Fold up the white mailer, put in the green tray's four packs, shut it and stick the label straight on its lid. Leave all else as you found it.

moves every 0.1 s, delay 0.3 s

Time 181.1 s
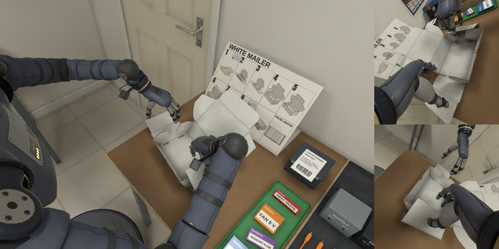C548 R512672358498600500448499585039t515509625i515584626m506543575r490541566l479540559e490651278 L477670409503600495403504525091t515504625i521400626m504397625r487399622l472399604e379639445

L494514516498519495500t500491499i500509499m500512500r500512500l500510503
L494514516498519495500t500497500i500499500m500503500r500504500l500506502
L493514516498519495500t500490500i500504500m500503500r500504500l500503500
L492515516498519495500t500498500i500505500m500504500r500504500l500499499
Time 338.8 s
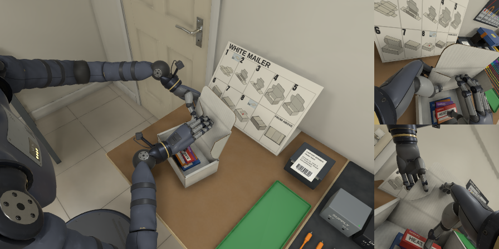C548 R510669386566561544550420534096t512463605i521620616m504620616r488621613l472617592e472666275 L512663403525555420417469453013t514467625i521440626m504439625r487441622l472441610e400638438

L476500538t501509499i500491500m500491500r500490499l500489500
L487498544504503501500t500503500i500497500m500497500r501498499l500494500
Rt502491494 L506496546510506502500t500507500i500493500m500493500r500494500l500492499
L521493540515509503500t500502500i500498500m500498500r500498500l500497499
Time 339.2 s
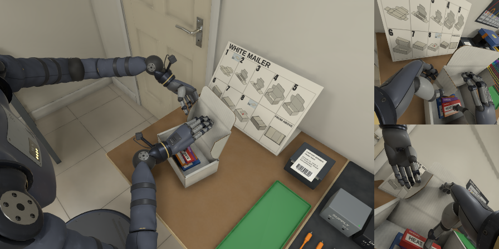C548 R510669386566561544550421534096t512463605i521620616m504620616r488621613l472617592e472666275 L504662414526555420418469452033t515478624i521429626m504429626r487428622l473428610e391637443

Rt503491493 L528491529517510504500
Rt501491492 L529488518517510504500t500499500r500501500l500501500
Rt504492492 L529485508517509503500
Rt503491491 L529484501518509503500t500499500i500501500m500501500l500502500
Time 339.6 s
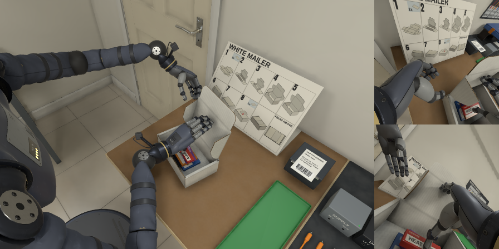C548 R510669386566561544550421534096t513462606i521620616m504620616r488621613l472617592e472666275 L507660429517567428414474456044t515483624i521424626m504424626r487423622l473421609e397632443

Rt503493491 L530483498518509503500r500501500l500501500
Rt499493492 L530483493518509503500t500497500i500502500r500501500
Rt497493492 L530485488517509503500t500499500i500501500m500501500
Rt497492492 L530486478517510503500
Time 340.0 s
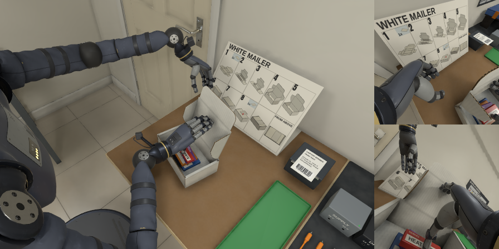C548 R510669386566561544550421534096t513462606i521620616m504620616r488621613l472617592e472666275 L520652433503585448409481464042t515482624i521425626m504425626r487424622l473423609e418617436

L529486466517510503500
L529487458518509503500
Rt500492493 L529488455518509504500e530472453
Rt501492493e498501498 L526490459516509503500e529471449
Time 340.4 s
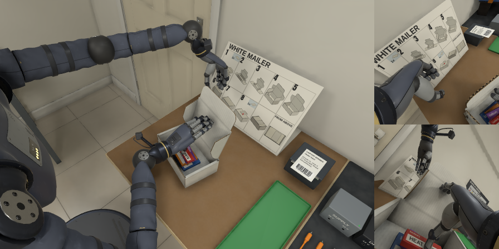C548 R510669386566561544550421534096t511463605i521620616m504620616r488621613l472617592e472666275 L530647427494594468405484472040t515481624i521426626m504426626r487425622l473423609e430609427

L522491467512507502500
Rt501492493 L514495479508504501500
L506499491
Rt501492493
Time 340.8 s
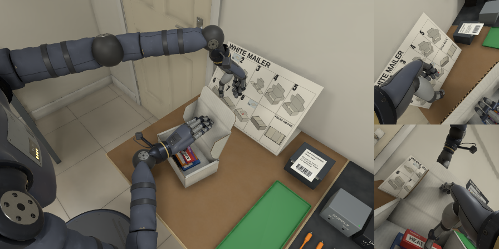C548 R510669386566561544550420534096t512463605i521620616m504620616r488621613l472617592e471666275 L540642410487599492403486481040t515481624i521426626m504426626r487425622l473423609e443597408

hold
hold
Rt502491493
hold
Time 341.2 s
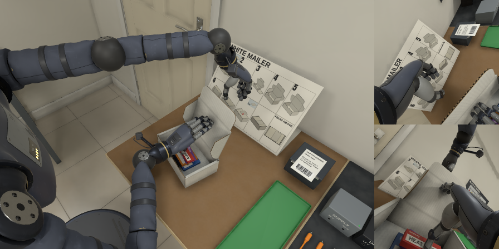C548 R510669386566561544550420534096t512463605i521620616m504620616r488621613l472617592e471666275 L542641406486599498402486483040t515481624i521426626m504426626r487425622l473423609e446594398

hold
Rt501491493
L502501501
hold
Rt502491494
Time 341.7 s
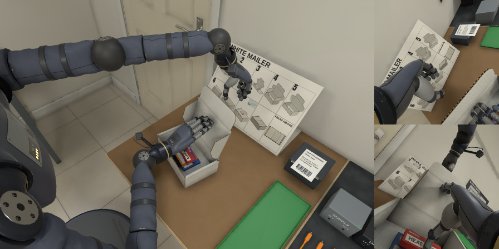C548 R510669386566561544550420534096t512463605i521620616m504620616r488621613l472617592e472666275 L543641406486599498402486483040t515481624i521426626m504426626r487425622l473423609e446594398

hold
Rt501492493
Rt502493493
Rt504493492
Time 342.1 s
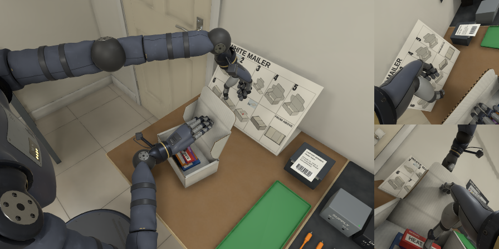C548 R510669386566561544550421534096t513462606i521620616m504620616r488621613l472617592e472666275 L543641406486599498402486483040t515481624i521426626m504426626r487425622l473423609e447594397

Rt501493492
Rt497493493
Rt498493493
Rt499493493
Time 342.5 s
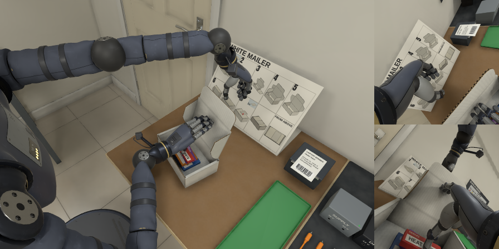C548 R510669386566561544550421534096t513463606i521620616m504620616r488621613l472617592e472666275 L543641406486599498402486483040t515481624i521426626m504426626r487425622l473423609e447594397

hold
Rt500492493
Rt501492493
hold
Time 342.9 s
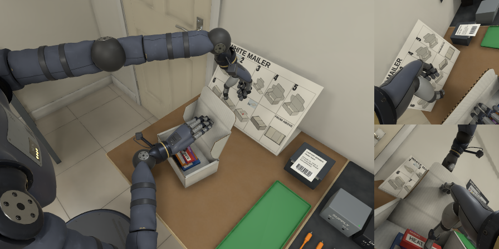C548 R510669386566561544550420534096t511463605i521620616m504620616r488621613l472617592e471666275 L543641406486599498402486483040t515481624i521426626m504426626r487425622l473423609e447594397

hold
Rt501492493
Rt502492494
hold
hold
hold
Rt502492494
hold
hold
hold
Rt502492494
hold
hold
hold
Rt503492494
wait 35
L499500495t500502500i500498500m500498500r500498500l500499500
L495498489t500504500i500496500m500496500r500496500l500496500
L491495486e489501528
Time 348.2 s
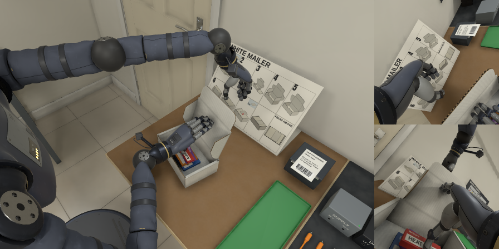C548 R511669386566561544550421534096t513463605i521620616m504620616r488621613l472617592e472666275 L543641406486599498402486483040t515481624i521426626m504426626r487425622l473423609e447594397

L488493485l500498500e490495526
L486492486499501501500e489495523
L485492489499501501500e489496521
L486494492
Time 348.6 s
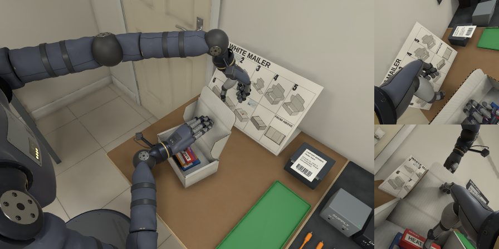C548 R511669386566561544550421534096t513463605i521620616m504620616r488621613l472617592e472666275 L539638400487599498402486483047t515484624i521422626m504422626r487421622l473419609e443594408

Rm500501501 L486498492t500502500
L485503491
L485506491499500503500t501505501
Rt502492494 L486511492499500505500
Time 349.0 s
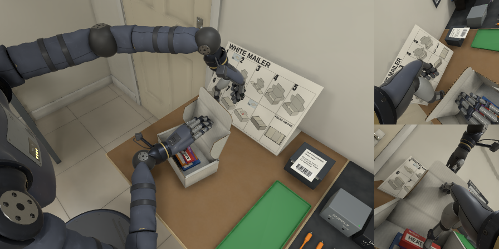C548 R510669386567560545549420534096t513463605i521620616m504619616r488621613l472617592e471666275 L533636396486599498402486483045t514482624i521422626m504422626r487421622l473419609e440593415

L486517492499500508500t502509501
Rt500493494m501503500 L488523493498500510500t502510501
Rt501493493m501504500 L491526494498500510500t502511501
Rt503494493 L496519497498500507500t502511501
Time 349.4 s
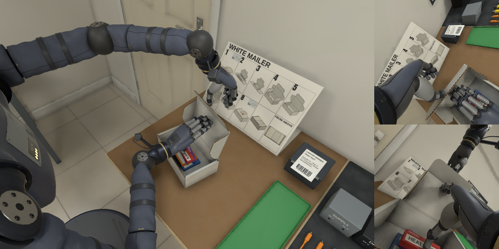C548 R510669386567559545549419533096t513463606i521620616m504619617r488621613l472617592e471666275 L526637392482598497403482483042t514479624i521422626m504422626r487421622l473419609e437594419

Rt502494493m501504500 Lt502510500
Rt499495493m501504499
Rt497494493m501504499
Rt498494494 Lt501502500
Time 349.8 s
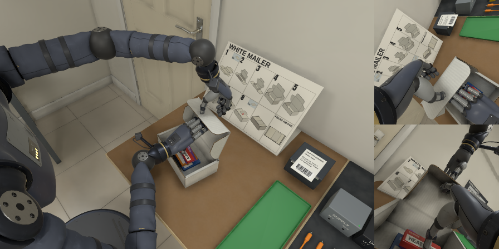C548 R510669386567560545550420533096t512462606i521620616m504619617r488621613l472617592e471666275 L522644390471596495406471484050t515487625i521422626m504422626r487421622l473419609e438597417

Rm501503499 Lt501500500
Rt500493494 Lt500499500
Lt500498500
Rt501493494 Lt500497500
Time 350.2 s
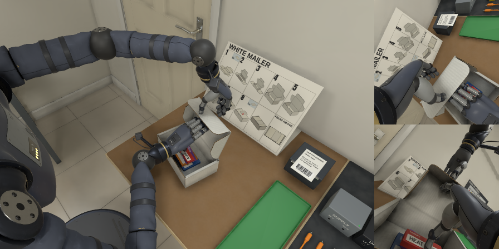C548 R510669386566560545550420533096t511463605i521620616m504621617r488621613l472617592e471666275 L522644390471596495406470484053t516489624i521422626m504422626r487421622l473419609e438597417

Lt500497500
Rt502493494m500501499 Lt500496500
Lt500496500
Rm500500499 Lt500495500
Rt502493494m499499500 Lt500494500
Rt502493495m499498501
Lt500494500
Rt502493495
Rt501493494
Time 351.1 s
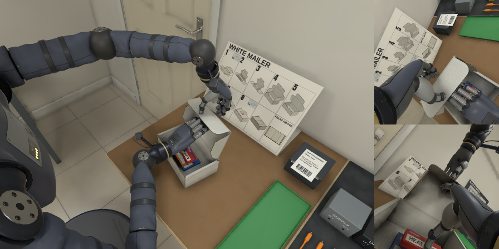C548 R510669386566560544550420534096t512463605i521620616m504622616r488621613l472617592e471666275 L522644390471595495406470484050t515487625i521422626m504422626r487421622l473419609e438597417

Rt501494494 Lt500495499
Rt499494494
Rt502493493
Rt498494494
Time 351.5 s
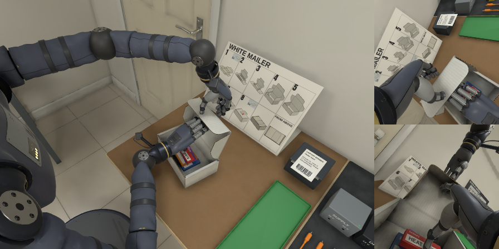C548 R510669386566561545550421534096t512462606i521620616m504621617r488621613l472617592e472666275 L522644390471595495406470484048t515485625i521422626m504422626r487421622l473419609e438597417

Rt498494493
Rt498495494 Lt501498500
Rt499494494
Rt500494494 Lt501499500
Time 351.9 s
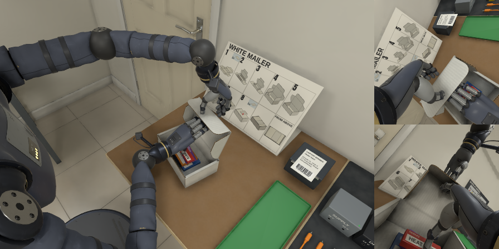C548 R510669386566561544550421534096t512463606i521620616m504620617r488621613l472617592e472666275 L522644390471595495406470484046t515483624i521422626m504422626r487421622l473419609e438597417

hold
Rt501494495
hold
Rt502494495 Lt500500501
hold
Rt502493495m501500500
Rt502493495
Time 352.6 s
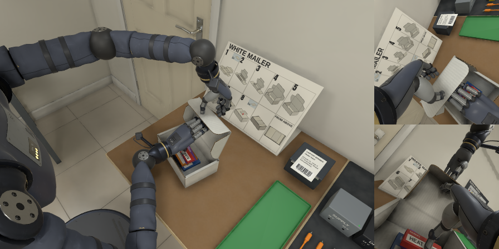C548 R510669386566560544550420534096t511463605i521620616m504620617r488621613l472617592e471666275 L522644390471595495406470484047t515484624i521422626m504422626r487421622l473419609e438597417

Rt503493495
hold
Lt501500500
hold
Rt503493495
hold
Lt500500499
Rt502493494m499501500
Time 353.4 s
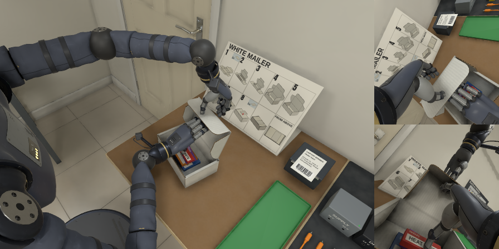C548 R510669386566560544550420534096t512463605i521620616m504620617r488621613l472617592e471666275 L522644390471596495406470484047t515484625i521422626m504422626r487421622l473419609e438597417

R503510500
R501510499500500499500t503497499i500494504m499495504r500495504l500497503
R496509495499498500500t502499499i500487508m500488508r500488508l500491508
R489507491498497502500t502500499i500487508m500487508r500488508l500490508
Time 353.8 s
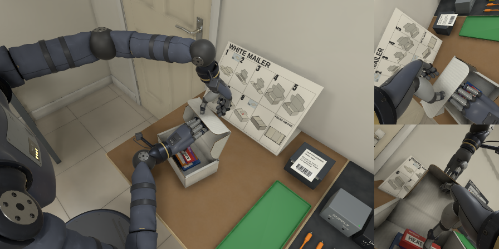C548 R510669386566560545550420534096t513463606i521620616m504620617r488621613l472617592e472666275 L522644390471596495406470484048t515485624i521422626m504422626r487421622l473419609e438597417

R485504488498496502500t501498498i500487506m500487505r500487505l501489508e501498484
R485498488498495502500i500487503m500487502r500487502l501490506e504495483
R485496487497495504500i500489501m500488500r500488500l501491505e505494483
R486496486495495506500i500488500m500489500r500488500l500493504 Lt500498501
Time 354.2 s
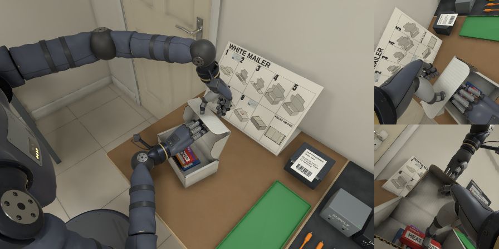C548 R507671384562564545552423538096t515463606i521608623m504609625r488609621l472608600e472666271 L522645390471595494406470484050t515486624i521422626m504422626r487421622l473419609e438597417

R487497486494495507500i500490500m500489500r500488500 Lt500497501
R487497486494495507500i500489500m500488500r500488500l500495502
R486498485494496507500t500498497i500489500m500488500r500488500l500489503
R489498483494495507500i500489500m500488500r500488500l500488502 L499502500t500494500i500503500m500503500r500503500l500503500
